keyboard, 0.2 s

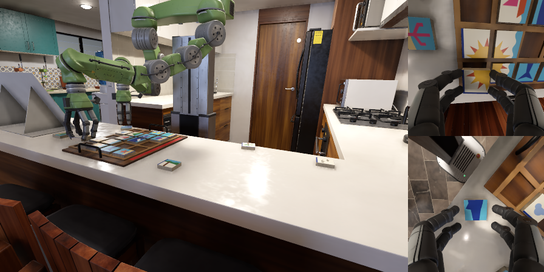R -385 219 1077, 1 100 -1, 25 -1 -97, 59, tips 19 -38 147, 18 38 147, -18 38 146, -18 -38 146. L -433 214 768, 7 99 -10, 90 -11 -43, 46, tips 18 31 146, 18 -31 146, -18 -31 146, -18 31 146. Base. Camera 1225, 1 26 97, 100 -2 0

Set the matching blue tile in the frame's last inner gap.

L> s1 x15
